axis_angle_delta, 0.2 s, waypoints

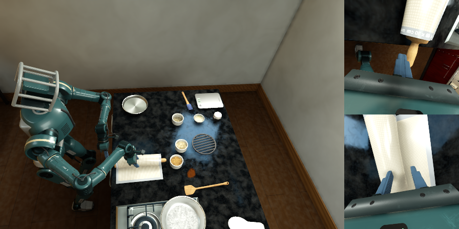R 537 -217 73, 30 0 -95, 1 -100 0, 45. L 345 -152 37, 10 -56 -82, 1 -82 57, 0. Base. Camera 554 -949 1452, 15 62 -77, 99 -14 8

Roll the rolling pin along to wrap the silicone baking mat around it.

right position: 0.1 0.8 1.4; rotation: -0.98 0.12 -0.17 0.3
left position: 0.0 0.0 0.0; rotation: -0.88 -0.42 0.24 0.1
base: 0.0 0.0 0.0
